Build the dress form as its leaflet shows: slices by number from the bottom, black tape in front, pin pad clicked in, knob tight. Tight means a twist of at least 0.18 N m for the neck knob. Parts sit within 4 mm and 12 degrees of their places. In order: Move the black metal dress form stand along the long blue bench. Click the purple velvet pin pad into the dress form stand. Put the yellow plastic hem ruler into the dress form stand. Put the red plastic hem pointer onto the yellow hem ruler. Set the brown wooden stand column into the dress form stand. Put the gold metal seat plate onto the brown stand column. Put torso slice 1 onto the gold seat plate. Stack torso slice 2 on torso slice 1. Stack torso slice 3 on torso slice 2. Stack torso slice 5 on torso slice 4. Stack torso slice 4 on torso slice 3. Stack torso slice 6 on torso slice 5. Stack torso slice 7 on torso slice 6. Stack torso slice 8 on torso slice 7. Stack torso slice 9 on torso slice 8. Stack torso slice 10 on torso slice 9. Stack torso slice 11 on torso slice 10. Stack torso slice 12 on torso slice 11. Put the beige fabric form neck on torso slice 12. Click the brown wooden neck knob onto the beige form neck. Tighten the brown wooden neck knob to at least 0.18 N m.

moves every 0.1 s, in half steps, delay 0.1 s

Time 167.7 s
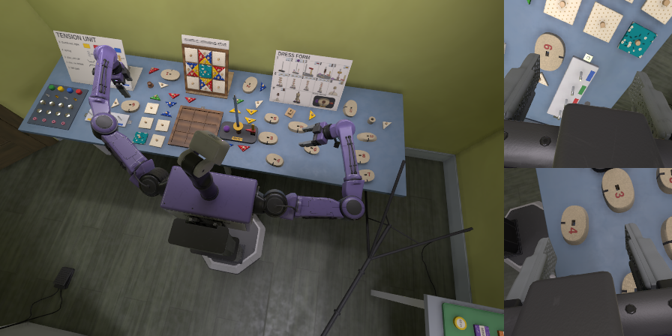C569 R559773396432571519526500597073e594742303 L340763461500600501509501400094e352717379

hold
hold
hold
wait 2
L502500499
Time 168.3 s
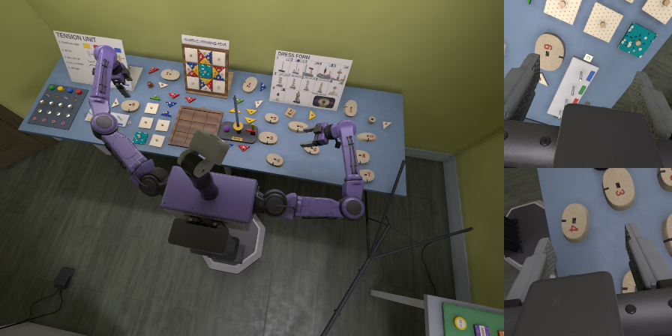C569 R560773396432571518526500597073e594742303 L340763461500600501509501400094e352717379

hold
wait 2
E501500
E515498
E541495
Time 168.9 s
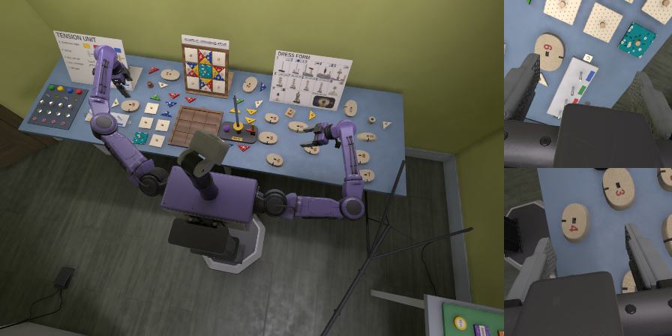C569 R560773396432571518526500597073e594742303 L340763461500600501509501400094e352717378

E576490
E610486
E637482
E653480
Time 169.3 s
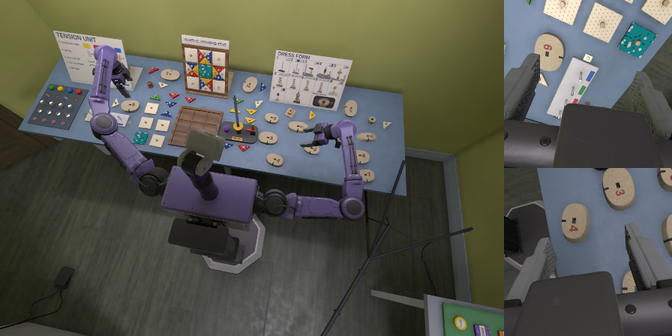C569 R560773396432571518526500597073e594742303 L340763461500600501509501400094e352717378

E658479
E650480
E630483
E600487
